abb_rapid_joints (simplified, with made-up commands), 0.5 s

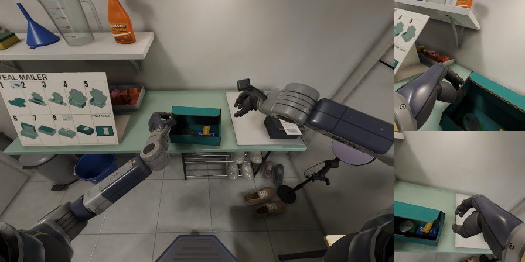R joints 56 89 -81 116 50 -67 89, 528 -148 197, 27 34 -90, 94 -27 19, 25, tips 15 27 125, 24 66 125, 7 67 125, -10 40 66, -22 39 60. L joints 48 38 -90 106 -28 -64 126, 583 109 100, 74 -43 -51, -62 -74 -26, 0, tips 19 -36 125, 26 -56 127, 6 -48 123, -10 -43 56, -22 -42 51. Torso joints 450. Base. Head 0 49. Camera 110 -1 559, 66 0 -75, 0 -100 0
T_ROB_R: MoveAbsJ [55.9,89.3,-81.0,116.5,49.9,-67.1,88.6], v10, fine, tool0;
T_ROB_R: g_MoveTo 24.7;
T_ROB_R: Set_thumb [15.0,26.7,124.7];
T_ROB_R: Set_index [23.9,65.8,125.4];
T_ROB_R: Set_middle [6.8,67.0,125.2];
T_ROB_R: Set_ring [-10.2,40.3,65.7];
T_ROB_R: Set_little [-21.6,38.6,59.6];
T_ROB_L: MoveAbsJ [47.8,38.0,-90.4,106.4,-27.7,-64.2,125.9], v10, fine, tool0;
T_ROB_L: g_MoveTo 0.4;
T_ROB_L: Set_thumb [18.7,-36.2,124.5];
T_ROB_L: Set_index [26.3,-55.8,127.3];
T_ROB_L: Set_middle [5.9,-47.6,122.6];
T_ROB_L: Set_ring [-9.8,-43.4,55.5];
T_ROB_L: Set_little [-21.7,-41.9,50.9];
Set_torso [450.4];
Set_base [0.0,0.0,0.0];
Set_head [0.0,48.8];

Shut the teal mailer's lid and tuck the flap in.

T_ROB_R: MoveAbsJ [39.0,99.5,-82.0,107.1,59.3,-70.2,76.5], v200, fine, tool0;
T_ROB_R: g_MoveTo 25.2;
T_ROB_R: Set_index [24.0,65.9,124.8];
T_ROB_R: Set_ring [-10.3,41.1,65.7];
T_ROB_R: Set_little [-21.4,38.6,59.7];
T_ROB_L: MoveAbsJ [47.9,38.3,-90.7,105.9,-27.0,-63.8,125.4], v10, fine, tool0;
T_ROB_L: g_MoveTo 0.0;
T_ROB_L: Set_thumb [14.4,-51.1,119.5];
T_ROB_L: Set_index [22.2,-42.9,123.6];
T_ROB_L: Set_middle [5.7,-47.4,122.6];
T_ROB_L: Set_ring [-9.9,-43.7,55.3];
T_ROB_L: Set_little [-21.1,-41.1,51.4];
